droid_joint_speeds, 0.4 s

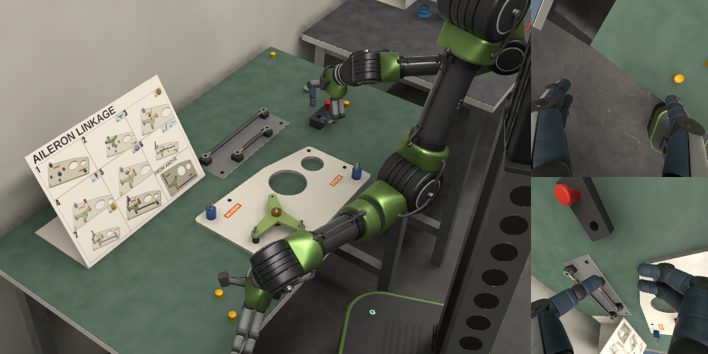R joints -13 -26 111 -46 -50 -102, 403 -215 90, 31 2 -95, -72 65 -22, 44, tips 0 -32 130, 12 30 131, -12 30 131. L joints 53 10 84 30 -104 44, 413 563 108, 23 24 -94, 16 -97 -20, 126, tips 0 75 145, 12 -74 147, -12 -74 147. Torso joints 845. Base. Camera 196 1390 1270, 16 -73 -66, -97 -24 2

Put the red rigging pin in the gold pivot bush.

[0.85, 0.36, -0.15, 0.71, -0.40, -1.10, 0.65, 0.000, 0.000, 0.000, 0.000, 0.000, 0.000, 0.000, 0.000, 0.000, 0.00, 0.00, 0.01, 0.00, 0.00, 0.00, 0.00, 0.000, 0.000, 0.000, 0.000, 0.000, 0.000, 0.000, 0.000, 0.000, 0.000, 0.000, 0.000, 0.000]
